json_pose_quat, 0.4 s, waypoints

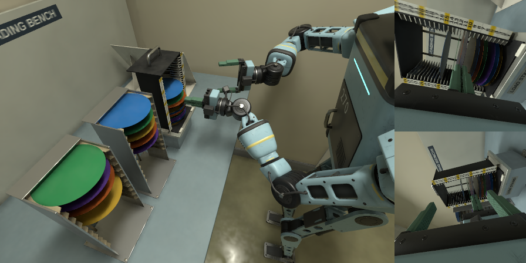R 505 -141 260, 93 37 0, 0 -1 -100, 110. L 607 -22 216, 100 -1 0, 0 0 -100, 2. Base. Camera 361 543 694, 24 -64 -73, -95 -31 -4
{"right": {"position": [0.505, -0.141, 0.260], "rotation": [0.584, -0.587, 0.396, -0.398], "gripper": 0.110}, "left": {"position": [0.607, -0.022, 0.216], "rotation": [0.499, -0.498, 0.502, -0.501], "gripper": 0.002}, "base": [0.000, 0.000, 0.000]}

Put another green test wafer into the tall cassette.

{"right": {"position": [0.504, -0.141, 0.260]}, "left": {"position": [0.616, -0.022, 0.216], "rotation": [0.499, -0.498, 0.501, -0.502], "gripper": 0.006}}
